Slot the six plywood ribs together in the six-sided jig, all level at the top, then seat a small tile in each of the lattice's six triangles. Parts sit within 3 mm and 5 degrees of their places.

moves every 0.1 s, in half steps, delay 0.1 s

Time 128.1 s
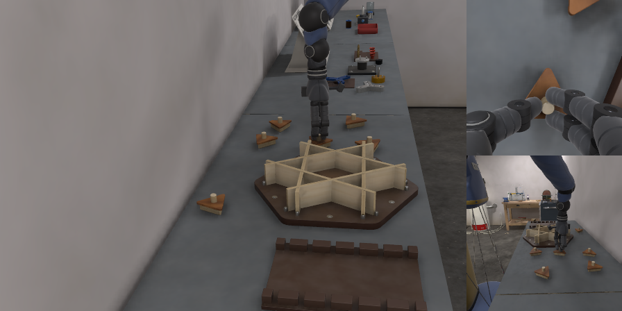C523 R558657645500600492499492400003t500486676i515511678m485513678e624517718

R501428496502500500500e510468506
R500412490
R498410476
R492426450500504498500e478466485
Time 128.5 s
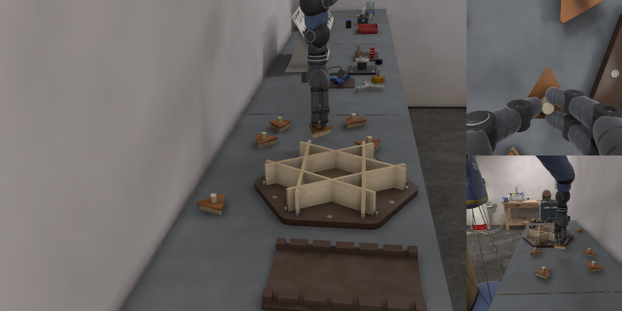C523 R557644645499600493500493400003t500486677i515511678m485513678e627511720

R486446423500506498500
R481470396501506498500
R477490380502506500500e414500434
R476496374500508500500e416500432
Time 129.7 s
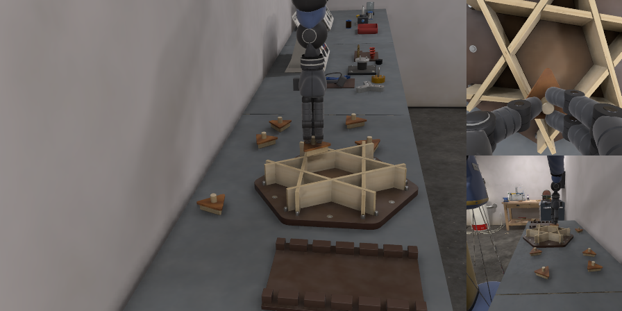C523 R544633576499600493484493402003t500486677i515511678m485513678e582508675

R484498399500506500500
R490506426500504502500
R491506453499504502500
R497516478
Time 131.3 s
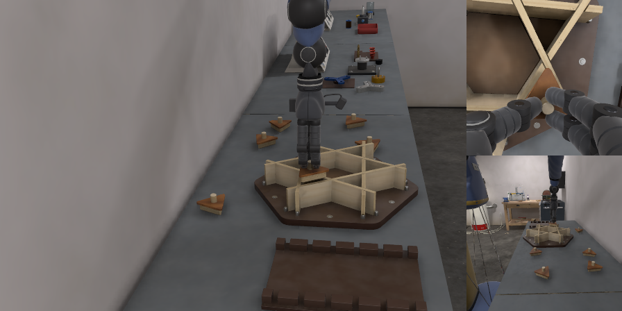C523 R539638552498600492478492403003t500486677i515511678m485513678e571513655

R501504498
R503510497
R503514497500502500500
R501514498e497510497
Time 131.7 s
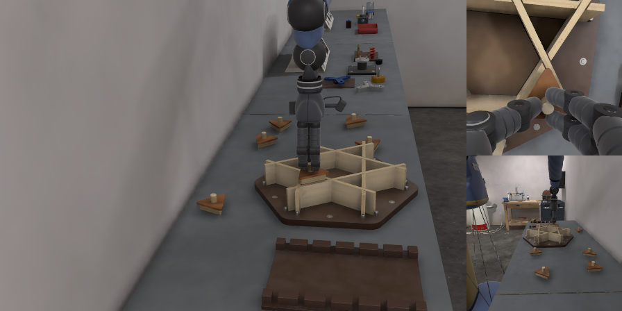C523 R539640552498600492478492403003t500486677i515511678m485513678e571515655

R501512498e497506495
R502510500
R502508500
hold
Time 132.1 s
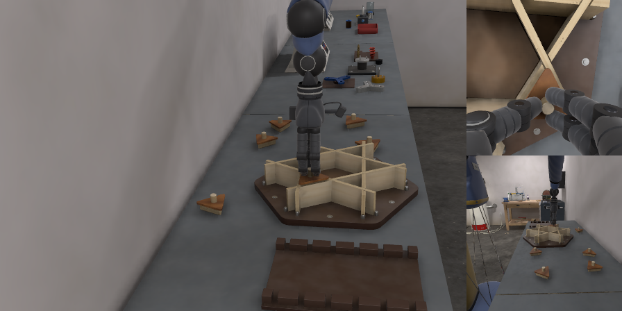C523 R539643552498600492477492403003t500486677i515511678m485513678e571516654

hold
R503500497
Rt500500499i500501499m500500499
Rt500495500i500506500m500505500
Rt500492500i500510500m500508500
Rt500492500i500510500m500508500
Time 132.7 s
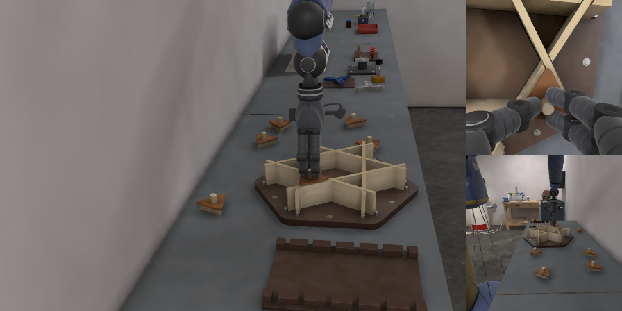C523 R539643552498600492477491403005t500485676i515512678m485513678e571516654

Rt500492501m500505500
Rt500493501i500503500
hold
R502498500
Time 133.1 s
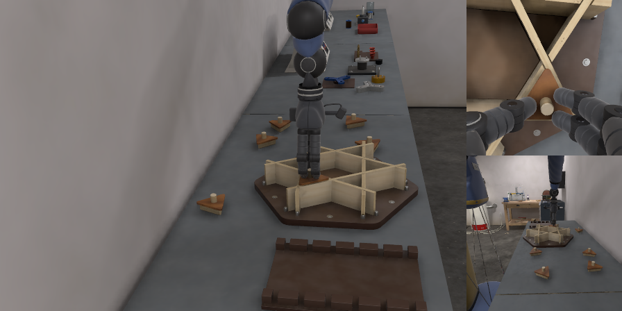C523 R539643552498600492477491403021t500478676i515521678m485521678e571516654

R502488500t500496501
R501476498
R497464497t500501500
R491460498500502500500t500503500
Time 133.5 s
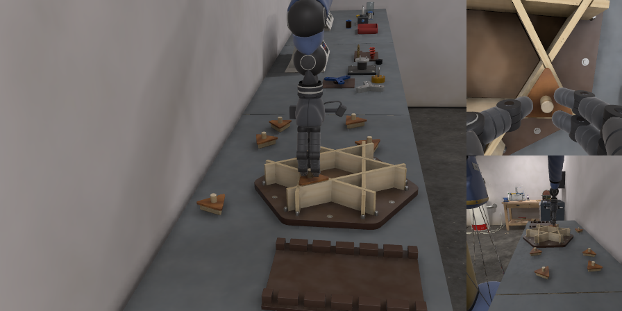C523 R539640552498600492477491403025t500474677i515521678m485521678e571514655

R471472499500506500500
R449490500502510501500t500502500e492496485
R420498501502516501500e488498474
R396498503500522502500e487500464
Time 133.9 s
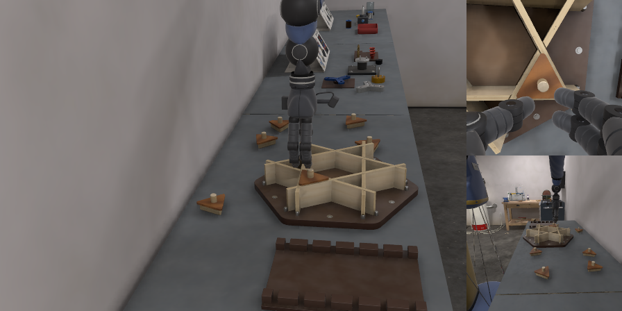C523 R533636552497600492473492404022t500477677i515521678m485521678e571512653

R385498503501524504500
R384498503503524503500
R384494503503524503500
R384498503503524505500e478512433
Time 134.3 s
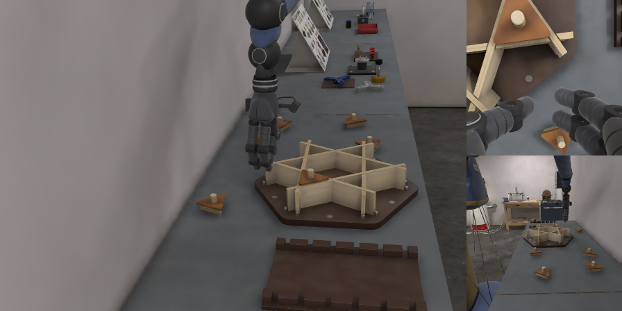C523 R508636553496600493457492410021t500477677i515521678m485521678e567513644

R391500502503522505500e479512429
R403508501501520506500e483520428
R428528501501516504500
R451542502501510504500
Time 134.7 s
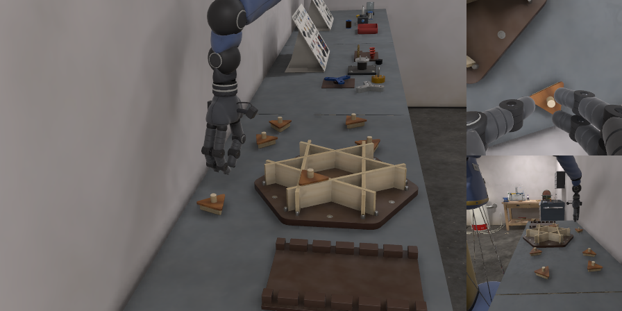C523 R482638554494600496442493419021t500477677i515521678m485521678e563517627

R480560501503504503500
R494552499
R502538500
R504520499
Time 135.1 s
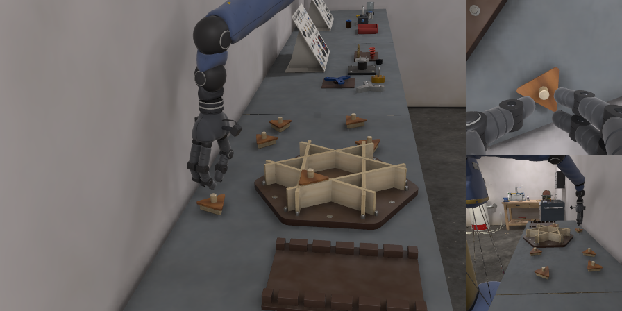C523 R477648555493600497439493421021t500477677i515521678m485521678e563524622

hold
hold
hold
R501498498
